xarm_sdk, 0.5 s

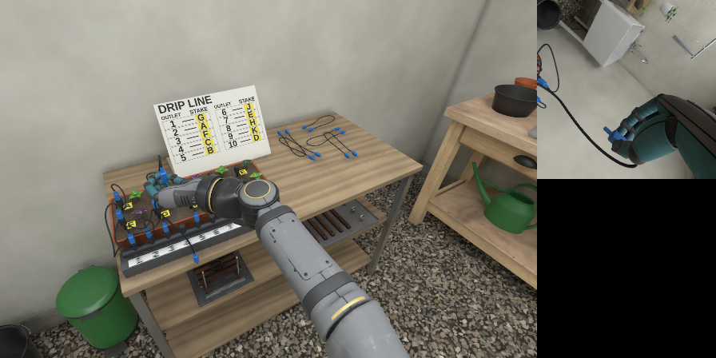R 625 95 1199, 99 13 -10, -13 99 -1, 4, tips 12 32 104, 18 48 104, 4 48 105. Base. Camera 153 85 1544, 71 -32 -63, -40 -91 0
arm.set_servo_cartesian([624.8, 94.6, 1198.7, -176.5, 84.5, -168.8])
arm.set_gripper_position(42)
arm.move_thumb(12.5, 31.5, 103.7)
arm.move_index(17.9, 47.8, 104.4)
arm.move_middle(3.9, 48.4, 104.8)
base.move(0.0, 0.0, 0.0)

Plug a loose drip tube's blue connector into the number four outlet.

arm.set_servo_cartesian([610.7, 105.1, 1133.2, -167.9, 83.4, -159.8])
arm.set_gripper_position(0)
arm.move_thumb(12.9, 43.7, 98.5)
arm.move_index(16.9, 41.9, 102.0)
arm.move_middle(3.5, 42.6, 101.7)
base.move(0.0, 0.3, 0.0)
